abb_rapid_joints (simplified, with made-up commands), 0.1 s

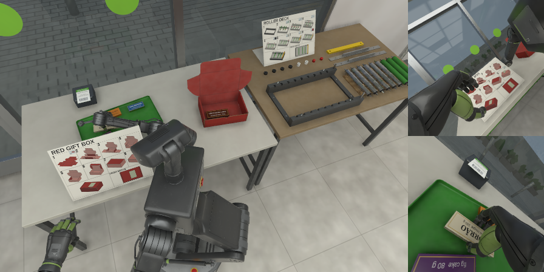R joints 38 30 -19 77 0 -93 66, 571 -429 22, 1 -2 -100, 45 -89 2, 46, tips 16 16 124, 21 76 125, 4 77 125, -13 75 122, -28 74 109. L joints 21 52 10 114 126 -82 -43, 358 218 282, 8 -61 -79, -11 78 -62, 51, tips 15 -14 124, 21 -79 125, 4 -80 125, -12 -80 122, -28 -82 109. Torso joints 377. Base. Camera -135 397 1319, 8 -55 -83, -99 -17 2
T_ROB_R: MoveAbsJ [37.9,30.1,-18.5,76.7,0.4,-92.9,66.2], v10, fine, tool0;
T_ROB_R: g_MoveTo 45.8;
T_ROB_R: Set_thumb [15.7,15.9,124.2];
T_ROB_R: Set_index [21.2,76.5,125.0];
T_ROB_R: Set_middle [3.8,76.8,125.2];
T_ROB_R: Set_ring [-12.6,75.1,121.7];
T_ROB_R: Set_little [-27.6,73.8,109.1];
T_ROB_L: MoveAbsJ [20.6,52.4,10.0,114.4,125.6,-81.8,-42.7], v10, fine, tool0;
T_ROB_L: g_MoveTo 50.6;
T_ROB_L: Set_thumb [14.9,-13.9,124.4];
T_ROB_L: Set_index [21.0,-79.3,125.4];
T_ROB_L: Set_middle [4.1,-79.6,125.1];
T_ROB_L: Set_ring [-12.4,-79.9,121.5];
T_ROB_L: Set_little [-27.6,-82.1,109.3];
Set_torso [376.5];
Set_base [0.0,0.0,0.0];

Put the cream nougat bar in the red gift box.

T_ROB_R: MoveAbsJ [38.0,30.0,-18.6,76.3,0.3,-92.6,66.2], v20, fine, tool0;
T_ROB_R: g_MoveTo 30.8;
T_ROB_R: Set_thumb [15.7,34.9,121.2];
T_ROB_R: Set_index [20.2,66.5,124.0];
T_ROB_R: Set_middle [3.8,71.8,124.2];
T_ROB_R: Set_ring [-11.9,72.4,121.0];
T_ROB_R: Set_little [-27.6,72.8,109.1];
T_ROB_L: MoveAbsJ [20.6,52.4,10.0,114.4,125.6,-81.8,-42.6], v10, fine, tool0;
T_ROB_L: g_MoveTo 50.7;
T_ROB_L: Set_thumb [14.8,-13.8,124.2];
T_ROB_L: Set_index [21.0,-79.5,125.5];
T_ROB_L: Set_middle [4.2,-79.9,125.1];
T_ROB_L: Set_ring [-12.4,-80.1,121.6];
T_ROB_L: Set_little [-27.7,-82.2,109.3];
Set_base [-0.1,-0.1,0.0];
